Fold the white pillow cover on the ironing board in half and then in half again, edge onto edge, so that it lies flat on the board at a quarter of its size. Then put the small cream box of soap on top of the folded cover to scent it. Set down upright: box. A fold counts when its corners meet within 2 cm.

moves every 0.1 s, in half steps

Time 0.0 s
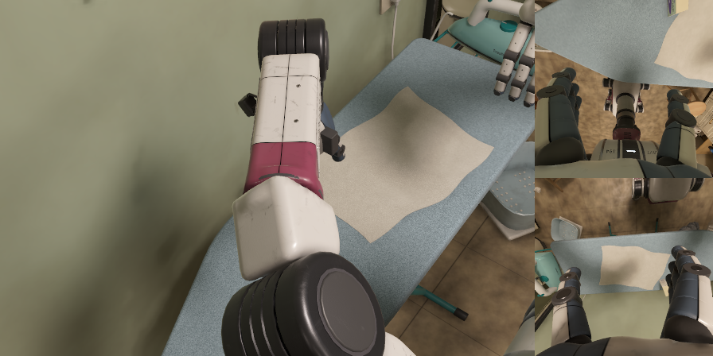C550 R588649421500600500434500425126t500425645i523574647m500574647r477574647e659625430 L496657377500600500566500575126t500576645i523426647m500426647r477426647e495604298

hold
R499508502 L499508502e515490503
R495522503498500499500e491526513 L497526503498500499500e538482505
R493540506e481552525 L495544505e552486510
R490560511497500497500e473570535 L493558506498500499500e546498514
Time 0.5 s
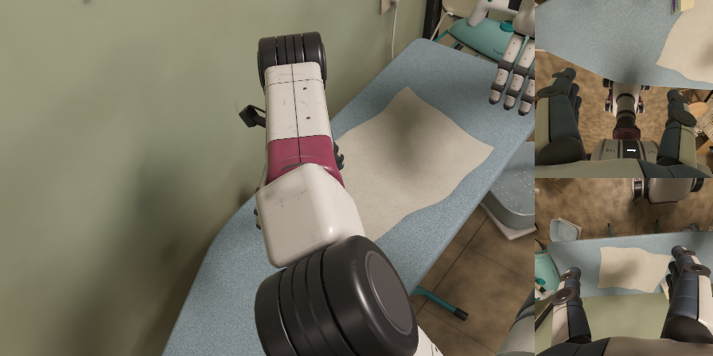C550 R587655422501600498434499425126t500425645i523574647m500574647r477574647e657630432 L496664378501600499566500575126t500576645i523426647m500426647r477426647e501602299

R478578520494500491500e468570538 L495558503500500498500e506522507
R473582523491500488500e463562535 L500548500e456550498
R467584526489500488500e459560534 L500544498e423570496
R468582528489500488500e459560534 L500540500e417576497
R473578525489500488500e462558532 L501530498e426574499
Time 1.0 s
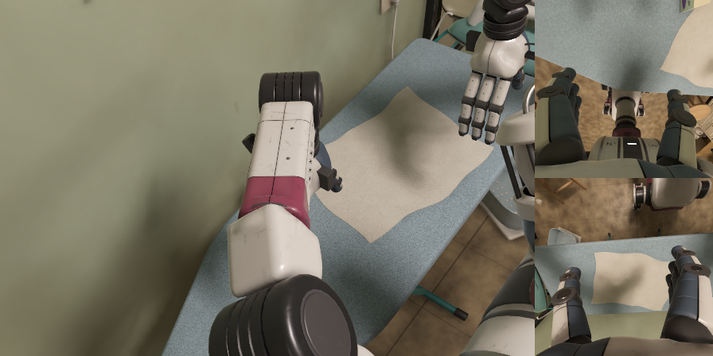C550 R579678428512599489434500425126t500425645i523574647m500574647r477574647e647648442 L495677378502600499566500575126t500576645i523426647m500426647r477426647e490615299

R479562517492500492500e466556529 L505518495500500502500e438568500
R488538509497500495500e476540520 L506506492503500503500e459548500
L505496495e483520498
R504498499500500500500 L507492496
hold
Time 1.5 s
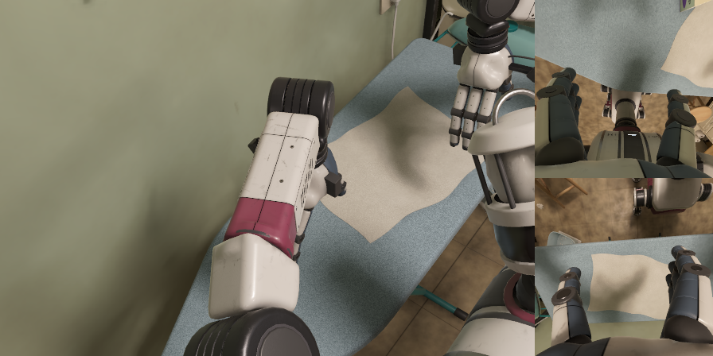C550 R578683430515598487434500425126t500425645i523574647m500574647r477574647e642656446 L497677377499600501566500575126t500576645i523426647m500426647r477426647e482625299

R497506503
Rt500501500i500499500m500499500r500499500 Lt500499500i500501500m500501500r500501500
R499502502500496500500t500509500i500491500m500491500r500491500 L501504504500512500500t500491500i500509500m500509500r500509500e486514510
R500502508500490502500t500512500i500488500m500488500r500488500 L504506509500532500500t500488500i500512500m500512500r500512500e470532521
R498510519500486502500t500511499i500489499m500489499r500489499 L503514520500554498500t500489500i500511500m500511500r500511500e459550536
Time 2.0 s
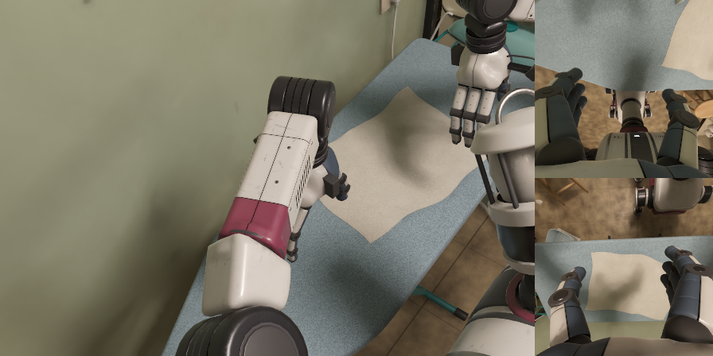C550 R577684431515598487437500423115t500432646i523565647m500565647r477565647e642656446 L497678378500600500573500568116t500568645i523435647m500435647r477435647e479628301

R496514526500482502500t500508499i500490499m500490499r500490499 L503518528500572498500t500492500i500511500m500511500r500511500e467550543
R496512528502476501500t500507500i500489500m500489500r500489500 L505516532500586500500t500493500i500511500m500511500r500511500e480542544
R498512527503474503500t500506500i500488500m500488500r500488500e500504502 L508516533500594500500t500494500i500511500m500511500r500511500e490534544
R497514530503474503500t500506500i500488500m500488500r500488500 L508518535500598500500t500494500i500511500m500511500r500511500e492534543
R497514531501472504500t500507499i500488500m500488500r500488500 L509520537500600500500t500493499i500511500m500511500r500511500e497528540
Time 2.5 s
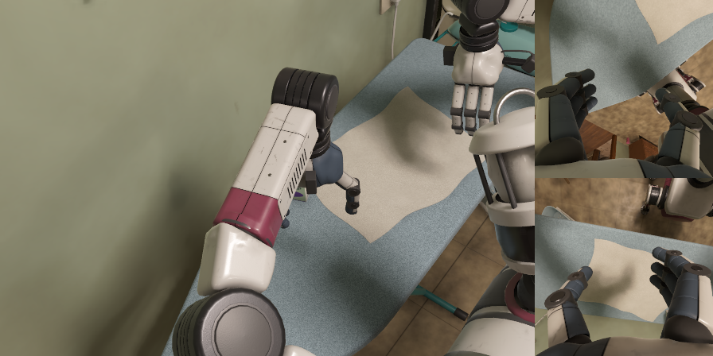C550 R576688439515599492457499410084t500444645i523546646m500546646r477546646e642658447 L499683387500600500599500487086t500557646i523453647m500453647r477453647e474639312

R495516532501472504500t500508499i500488500m500488500r500488500 L507522537500600500500t500492499i500511500m500511500r500511500e501522537
R495512532501474504500t500509500i500488500m500488500r500488500 L508518535502600500500t500491500i500511500m500511500r500511500e504522536
R499514529501474504500t500510500i500495500m500495500r500495500 L510518535502600500500t500490500i500510500m500510500r500510500e501530537
R497514530501472506500t500511500i500495500m500495500r500495500 L508518535502600500500t500490500i500505500m500505500r500505500e501534541
R497516531501472504500t500511500 L507522537500600500500t500490500i500504500m500504500r500504500e501538539
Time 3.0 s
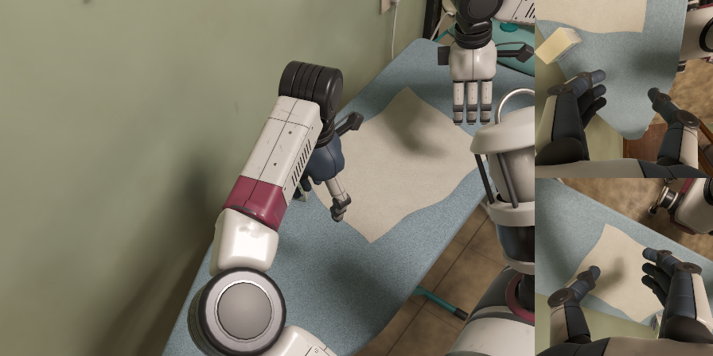C550 R575692447512599496481498402059t500457645i523534647m500534647r477534647e643661448 L501688397501600500549500413061t500544645i523466647m500466647r477466647e474646323

R495514532501474504500t500511500 L506520535502600500500t500490500e505532540
R497514531501474504500t500508499i500494499m500494499r500494499 L508518535502600500500t500497499i500503499m500503499r500503499e513514530
R497512531501474504500t500503500i500499500m500499500r500499500 L508516535502600500500t500486497i500509498m500509498r500509498e519504528
R499514531501474504500t500507499i500497500m500497500r500497500 L508518535502600500500t500498500i500501500m500501500r500501500e516516531
R495514532501472504500t500502500i500502500m500502500r500502500 L506522535500600500500t500487498i500505499m500505499r500505499e516520533
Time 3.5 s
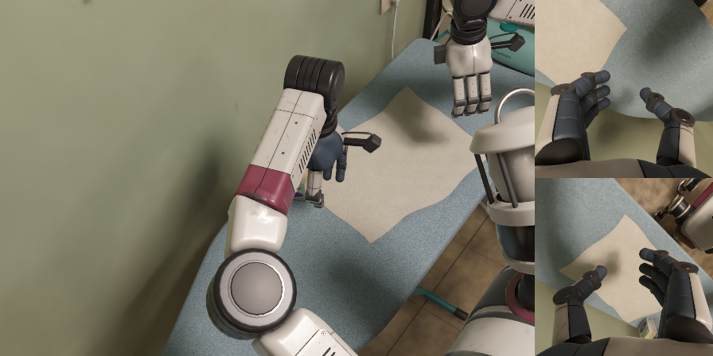C550 R575695456509600498505498400045t500467645i523530646m500530646r477530646e643664449 L503693406502600500461501408044t500533644i523472646m500472646r477472646e477652332

R495514530501472504500i500502500m500502500r500502500 L506520535502600500500t500501501i500496501m500496501r500496501e518516533
R497514530499474504500 L508518535502600500500e518520533
R497514531499474504500 L508516535502600500500t500504501e523508529
R497514531499474504500 L509520537502600500500
R497512531499472504500 L509518537502600500500
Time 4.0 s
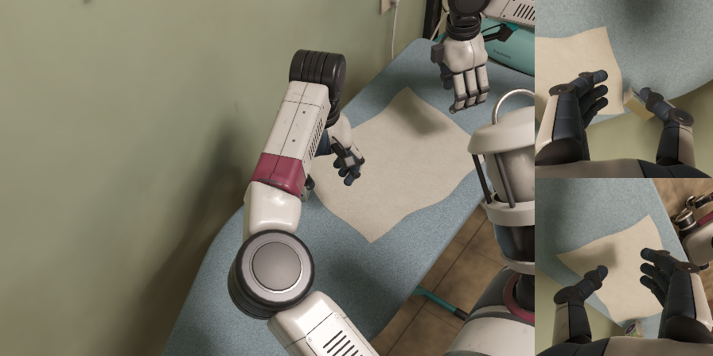C550 R573699464506600499530497405047t500467645i523532646m500532646r477532646e644667450 L505698416502600499403502475047t500533645i523469647m500469647r477469647e483655340

R497512531499472504500 L508518535502600500500
R497514531499474504500 L506518535502600500500e526526533
R497516531499474504500 L506518535502600500500e529528536
R497514530499476502500 L508518533500594500500e532524531
R498510525499478502500 L507516529500582500500
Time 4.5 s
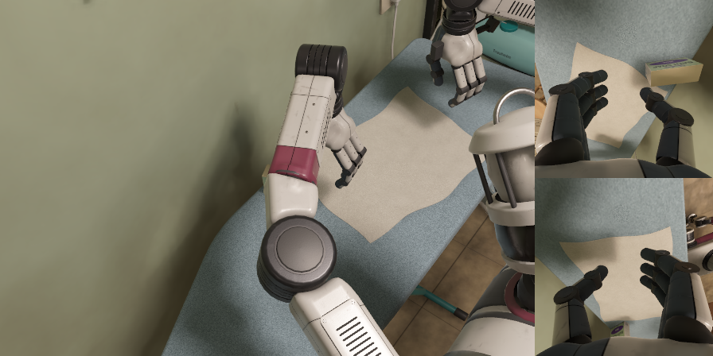C550 R573703472503600498552497415047t500467645i523532646m500532646r477532646e643669451 L507702425502600498420503559047t500533645i523468647m500468647r477468647e491661349

R498508519499482502500 L506512523502564500500
R499506513500488502500 L504508518502546500500
R497504507500494500500 L502504510500528500500
R499502504500498500500 L501502504500512500500
hold
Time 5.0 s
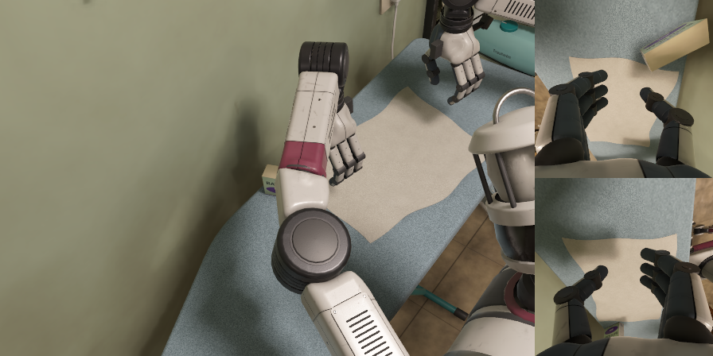C550 R572704475502600498559497419047t500467645i523532646m500532646r477532646e643669451 L508704428502600497441503581047t500533645i523468647m500468647r477468647e496663353

hold
R500502500 L500502500
R500516500 L500516500500500502500
R500534498 L498534500
R498550499 L497550503
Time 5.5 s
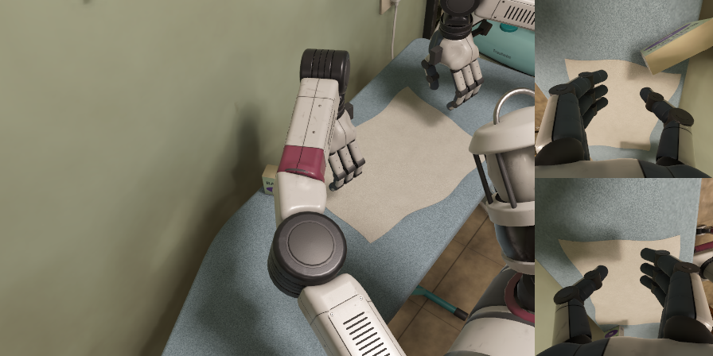C550 R572707475502600498559497419047t500467645i523532646m500532646r477532646e644670451 L508707428501600498441503581047t500533645i523468647m500468647r477468647e494664352

R498560500502500501500 L497560503502502500500e479534499
R500558500 L498558500e479534499
R500550498 L500548500e485526499
R500536500 L500534500e492518500
R500524500 L500524500
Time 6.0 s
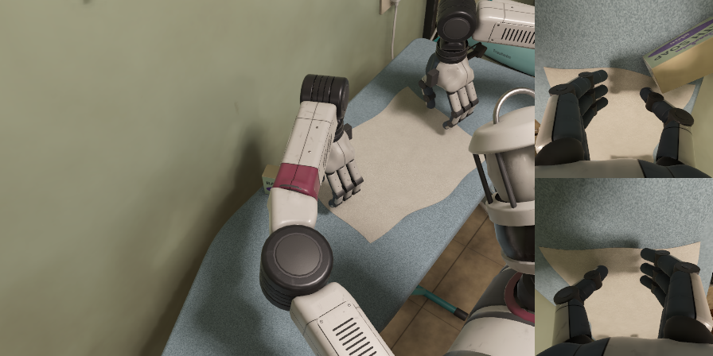C550 R572721475501600499559498419047t500467645i523532646m500532646r477532646e646675451 L507721428501600498442502581047t500533645i523468647m500468647r477468647e490672352

R500510500 L500512500500500502500
R500504500
hold
hold
hold
R500502500 L500504500
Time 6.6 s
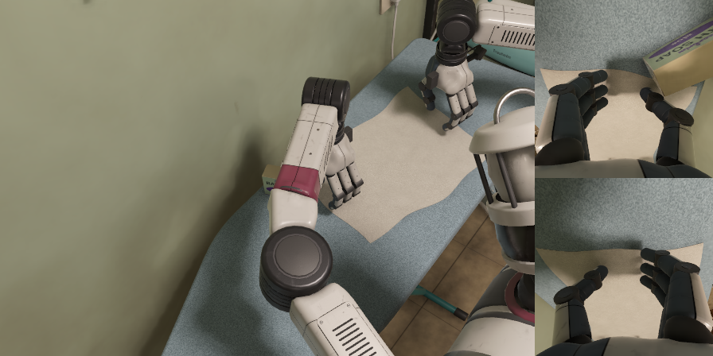C550 R572722475501600499559498419047t500467645i523532646m500532646r477532646e646675451 L507722429500600499442501581047t500533645i523468647m500468647r477468647e490672352

R500506500 L500508500
R500510500 L500510500
R500510500 L500510500
R500510500 L500508500
R500510500 L500508500
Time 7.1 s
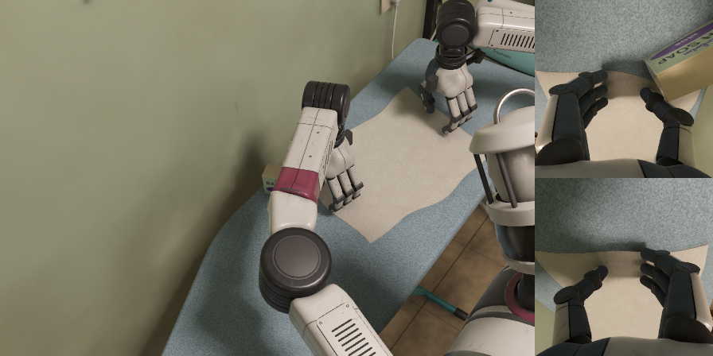C550 R572725475501600499559498419047t500467645i523532646m500532646r477532646e646676451 L507725429500600499442501581047t500533645i523468647m500468647r477468647e490673352

R500510500 L500510500
R500510500 L500510500
R500508500 L500510500
R500500500 L500500500
hold
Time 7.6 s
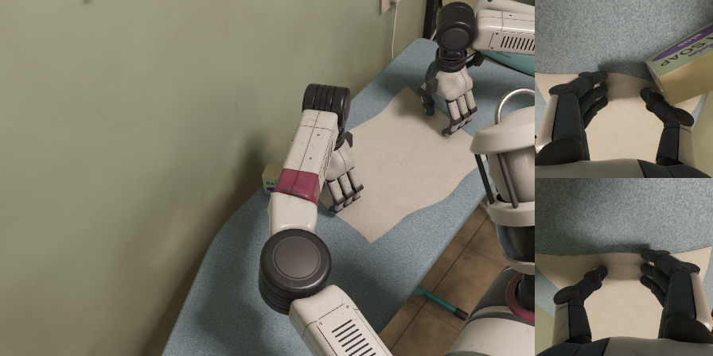C550 R572726475501600499559499419047t500467645i523532646m500532646r477532646e647676451 L507726428500600499442501581047t500534645i523468647m500469647r477468647e490674352

hold
R500498500
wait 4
R500502500t500502500i500498500m500498500r500498500 L500502500t500498500i500502500m500502500r500502500
R500504498t500503500i500499500m500499500r500499500 L501504498t500497500
R501504498t500501500i500499500m500499500r500499500 L501504498t500493499i500504499m500504499r500504499
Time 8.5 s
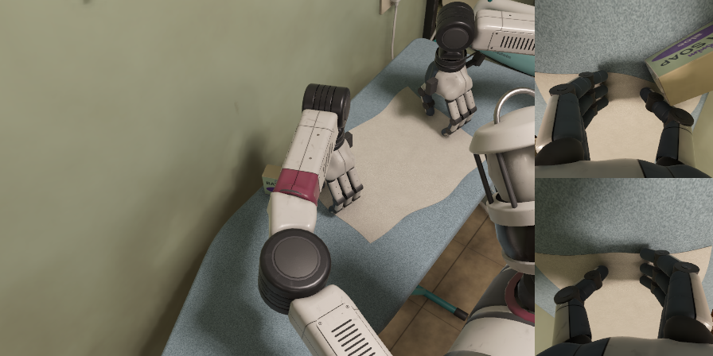C550 R572726475501600499559498419045t500468645i523531646m500531646r477531646e647676451 L507726428500600499442501581046t500533645i523469647m500469647r477470647e489674352

R503502497t500501500 L503504497t500490498i500505499m500505499r500505499
R503502497t500505499i500497500m500498500r500497500 L503504497i500505499m500505499
R503504495t500508499i500496500m500496500r500496500 L503504495t500492499i500504500m500505500r500504500
R503504495t500509498i500495499r500496499 Lt500494499i500504500m500504500r500504500
R503502497t500508499i500495500m500496500r500496500 L501502498t500494499i500504500m500504500r500504500
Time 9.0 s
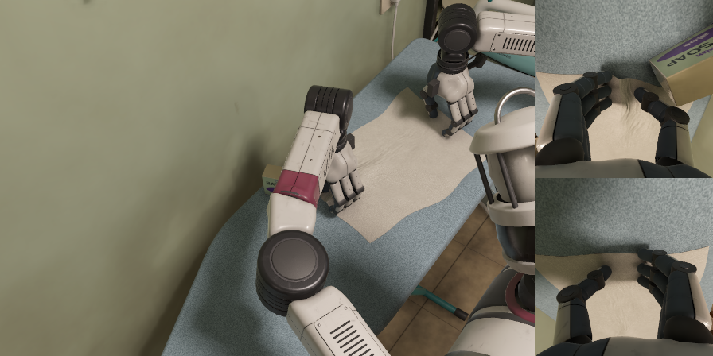C550 R573727474501600499559498419035t500474644i523528646m500527646r477527646e648676451 L508726427500600499442501581031t500524643i523475646m500475646r477476646e489674351

R501502498t500506499i500495500m500496500r500496500 L501502498t500495499i500504500m500505500r500504500
R501502498t500505500i500496500r500496500 L501502496t500495500i500504500
R503504497t500505500i500496500m500496500r500495500 L501502498t500496500i500504500m500504500r500503500
R503504497m500496500r500495500 L501504498t500496500i500504500m500504500r500503500
R503502497t500504499i500496499m500496499 L501504498t500496499i500504499m500504499r500504499
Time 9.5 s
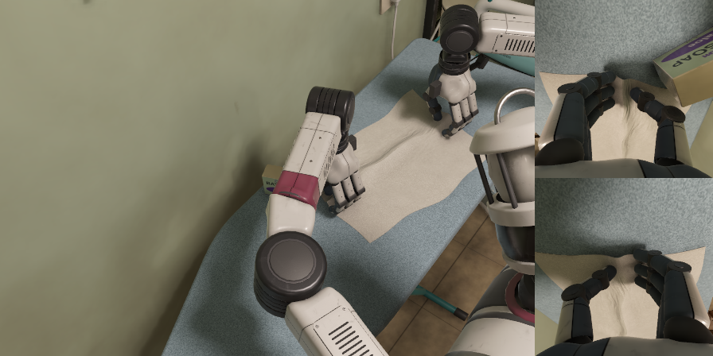C550 R574726473501600499559498419024t500480643i523522646m500522646r477522646e648677450 L509726426501600499442502581020t500518643i523480646m500480646r477480646e488673351

R503504497t500505499m500496500r500496500 L501502498i500504499m500504499
R503504497i500497500m500496500r500496500 L501502498t500497500m500504500r500503500
R503504497t500504499r500496499 L501502498t500498500
R503504497t500504499i500497500m500497500 L501502498t500498500i500502500m500503500r500502500
R503504495m500497499r500497499 L501504498t500497500i500503500m500503500r500502500
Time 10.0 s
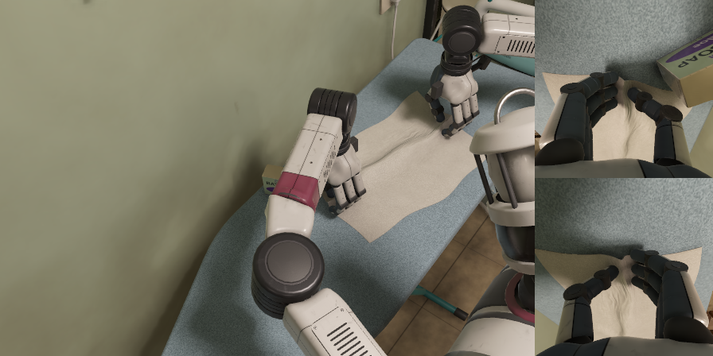C550 R574726472501600499559499419017t500484642i523518646m500518646r477517645e649677450 L510726425501600499442501581013t500514643i523484645m500484645r477485645e487673350

R503504495t500504500 L501504496r500502500
R503504495i500498500m500498500 L501502496i500502500m500502500
R503502497m500498500r500498500 L501502498t500497499i500502500m500502500r500502500
R505502497t500503500i500498500m500498500 L503504495i500502500
R505504495m500498500r500498500 L503502495i500502500m500502500
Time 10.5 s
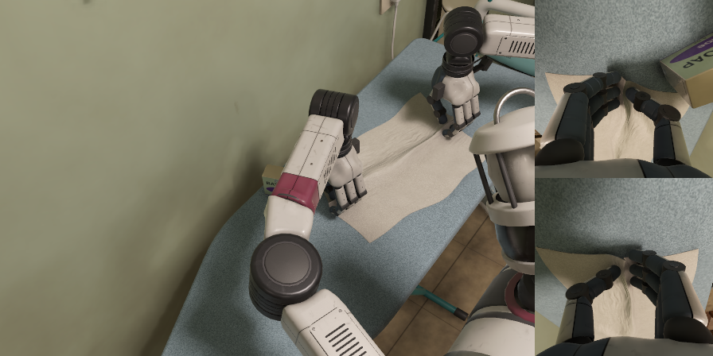C550 R575727471501600499559499419011t500487642i523515646m500515645r477515645e650678450 L510727424501600499442501581006t500511642i523488645m500488645r477488645e486673350

R503502495t500503500i500498500m500498500r500498500 L503502495t500498500
R503502495m500498500r500498500 Lr500500501
R503504497t500503500i500498500m500498500r500498500 L501504498t500498500i500501501m500500501
Rm500498500r500498500 Lm500501501r500501501
R502504500t500502500i500498500m500498500r500498500 Lt500498499i500501500r500501500
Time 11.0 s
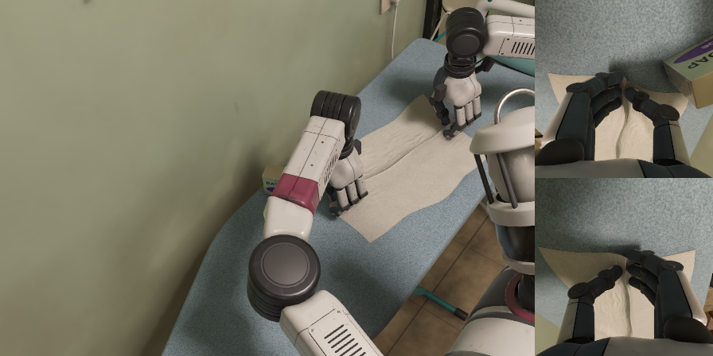C550 R575726470501600499559499419006t500490642i523513646m500513645r477513645e651678449 L511727424500600499442501581002t500510642i523490645m500490645r477490645e486673349

Rt500503500m500497500r500497500 Lt500497499i500501500m500501500
Ri500498500
Rt500503499
Rt500503499i500498499m500497499r500497499
Ri500498499m500496499
R500502502t500503499 L498502500
L498500500
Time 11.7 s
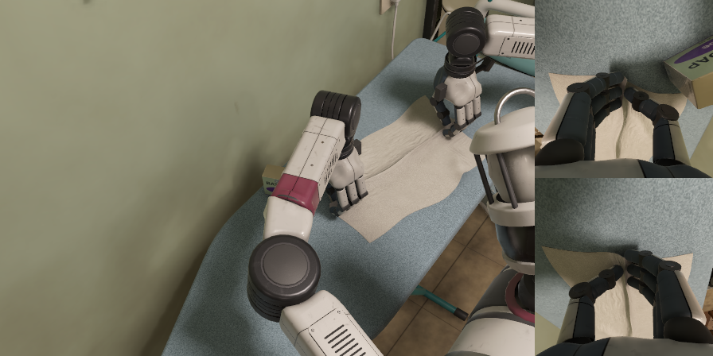C550 R576726470501600499559498419004t500491642i523510645m500512646r477511645e651678449 L511727424501600499442501581001t500509642i523490645m500490645r477491645e486673349

R500500500 Li500501500
Rr500498500 L500498500
R500500500 Lr500501500
R500498502t500502500i500499500 L500498500
R500496500 L500496500
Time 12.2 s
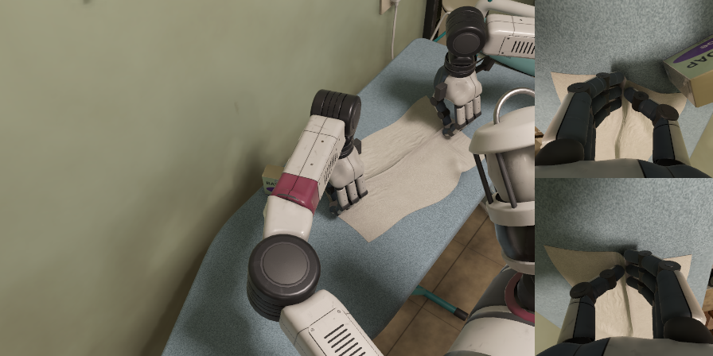C550 R576726470501600499559498419001t500492642i523509645m500511645r477510646e651678449 L511726424500600499442501581001t500509642i523491645m500490645r477491645e486672349

R500494500t500503499i500499500 L500494500m500502500
R500486500i500499500m500497499r500498499 L498488500
R498478500 L498480499
R498464499i500499500 L498466499i500501500
R500450498 L498452499t500497500
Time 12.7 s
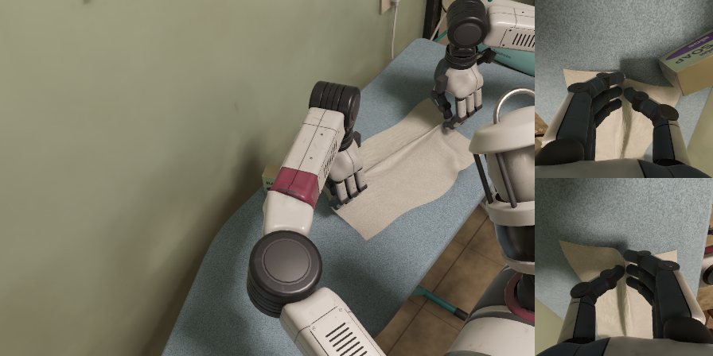C550 R575721470501600499559498419001t500492642i523509645m500511646r477509645e650676449 L511721423500600499442501581001t500509642i523491645m500490645r477492645e486670349

R498432499 L497436497
R496418499 L495424495t500497499i500501500r500501500e512468497
R491412498 L490418494t500497499i500502500m500503499e514466497
R485414495 L488420493r500502500e519450491
R467424491500496500500 L478424485500498500500e510444483
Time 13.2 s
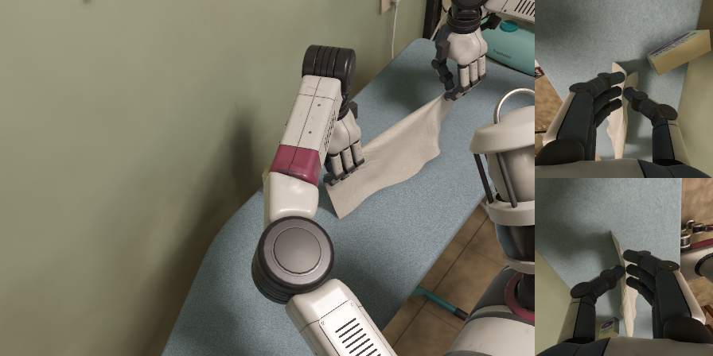C550 R573700469501600499559499419001t500492642i523508645m500511646r477509645e645668450 L509701422501600499442501581001t500509643i523492645m500490646r477492645e490659347

R447436486500492500500 L467432473500496500500t500496499m500504499e495450472
R428458482500490498500 L450452463500490498500e477462462
R417478479500488500500 L440468457500486498500
R412492478500486500500r500499500 L435482450500484500500i500502500r500502500
R412498478500486500500e423480504 L434492448498486500500m500505499
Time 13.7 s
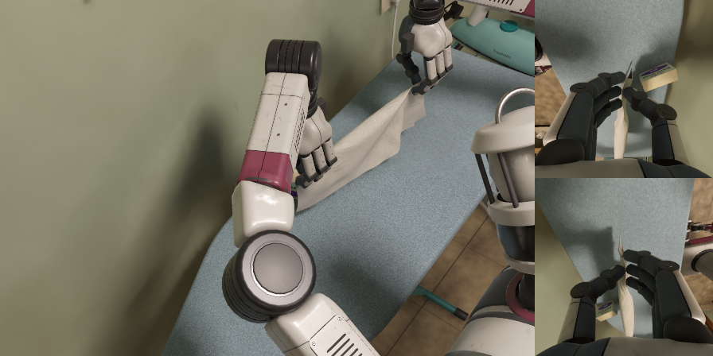C550 R555689464502600499566498425001t500492642i523508645m500511646r477509645e628657451 L496689412501600499434501575001t500508643i523493645m500489646r477493646e483650336

R411498480500488500500 L433498450498486500500t500496498
R415498481500488500500t500503499 L435500452500486498500t500495498r500502499
R427496480500488502500 L444498456500488500500m500506498
R441498483500490502500 L454498462498490500500
R459502491499494502500i500499500 L467500475498494500500
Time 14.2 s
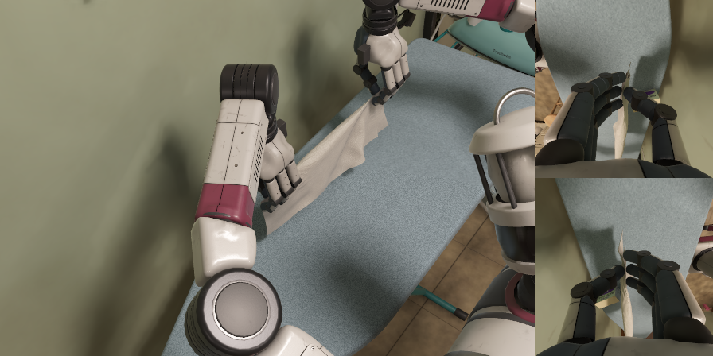C550 R533689459502600499574498433001t500492643i523508645m500511646r477509645e609652449 L479689399502600499426502567001t500508643i523494646m500490647r477494645e473649324

R472502496500496500500 L476500485498496500500
R485500497 L487498491
Rm500496499r500498500 L497498495500498500500
hold
hold
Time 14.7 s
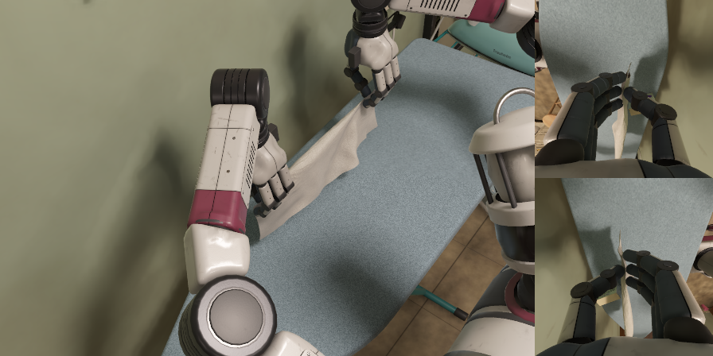C550 R530689458502600499575498434001t500492643i523508645m500511646r477508646e604651448 L477689398502600499424502565001t500508643i523494646m500490647r477494645e471649321

Rt500504499
Ri500499500
hold
Rm500495499
Ri500498499r500498499
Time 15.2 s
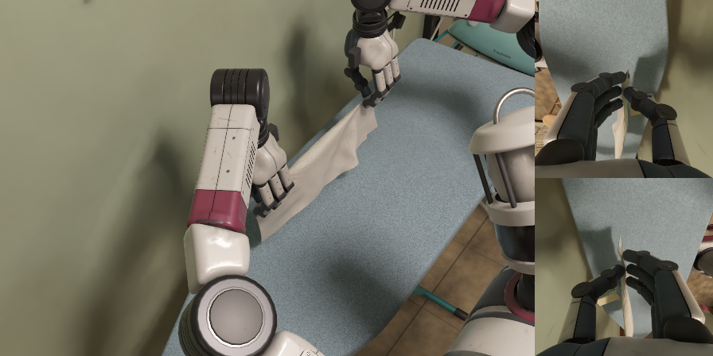C550 R530689458502600499575498434001t500492643i523508645m500511646r477508646e605651449 L477689398502600499424502565001t500508643i523494646m500490647r477494645e471649321

Rt500504498
hold
Rt500505498i500499500
hold
hold
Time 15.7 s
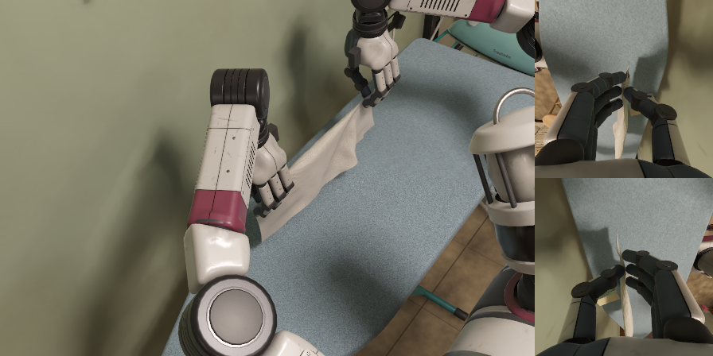C550 R530689458502600499575498434001t500492643i523507645m500511647r477508645e605651449 L477689398502600499424502565001t500508643i523494646m500490647r477494645e471649321

hold
hold
hold
hold
hold
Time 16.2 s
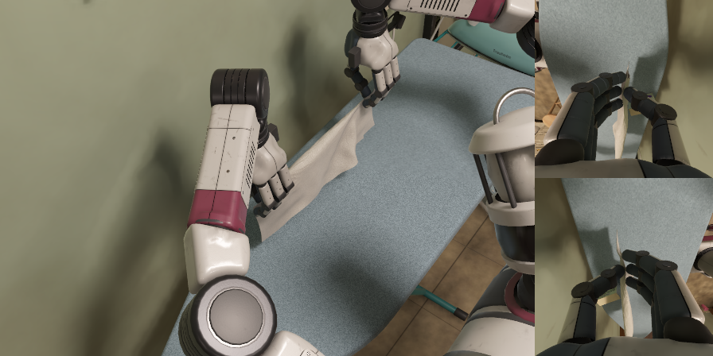C550 R530689458502600499575498434001t500492643i523507645m500511647r477508645e605651449 L477689398502600499424502565001t500508643i523494646m500490647r477494645e471649321

hold
hold
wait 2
R511512495 L509510494e490512492
R522524487 L517522486e484512485
R532532478 L527532475e479512474
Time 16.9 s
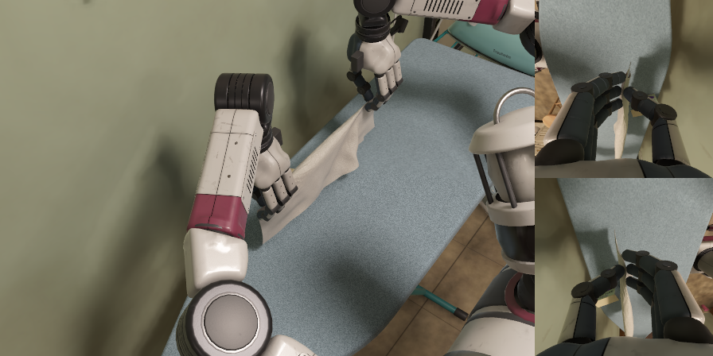C550 R531691457502600499575498434001t500492643i523507645m500511647r477508645e607652449 L479691396502600499425502566001t500508643i523494646m500490647r477494645e470651320

R539536472 L536538469
R547538466e550524513 L543538463
R552540461 L548538458
R552540461498500500500 L548538458
R554536458 L549536455
